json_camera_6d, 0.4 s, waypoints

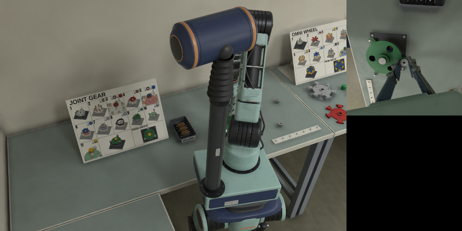R 265 -27 1681, 3 74 67, -63 -51 59, 23. Base. Camera 1224, -2 -74 -67
{"arm": {"position": [0.265, -0.027, 1.681], "rotation": [-0.777, 0.440, -0.450, -0.629, -0.512, 0.585], "gripper": 0.023}, "base": [0.000, 0.000, 0.000]}

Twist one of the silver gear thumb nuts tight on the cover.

{"arm": {"position": [0.264, -0.027, 1.680], "rotation": [-0.967, -0.154, 0.204, 0.255, -0.658, 0.709], "gripper": 0.011}, "base": [0.000, 0.000, 0.000]}
